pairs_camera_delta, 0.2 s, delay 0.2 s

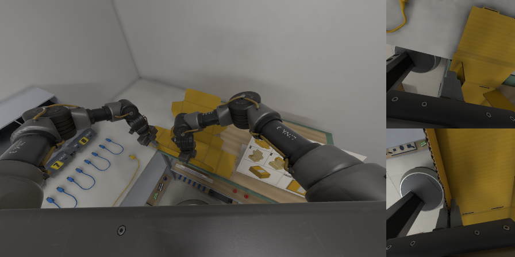R -23 173 729, 5 60 80, 40 -74 54, 3. L -228 100 782, 23 64 73, 40 -75 53, 0. Base. Head -1 54. Camera 756, 0 -58 -81

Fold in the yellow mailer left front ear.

R: position x=+0 y=+1 z=+1 rotation rx=+0.0 ry=-0.3 rz=-0.3 grip=-3 | L: position x=+5 y=-9 z=+5 grip=+1
